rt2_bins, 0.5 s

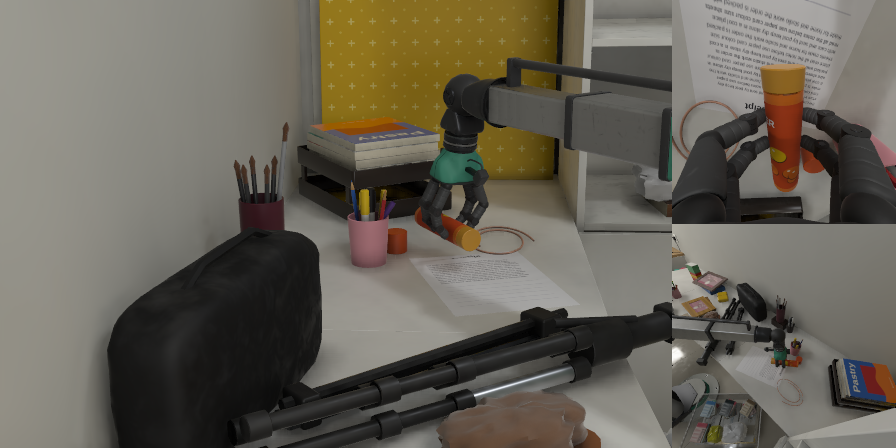R 566 -687 69, 9 -10 -99, 84 54 2, 33, tips 19 -24 146, 18 25 146, -18 25 146, -18 -24 146. Camera 540 1089 592, 13 -95 -28, -99 -12 -3

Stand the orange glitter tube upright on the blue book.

0 125 121 134 119 97 62 219 128 128 128 128 128 128 128 128 128 128 128 128
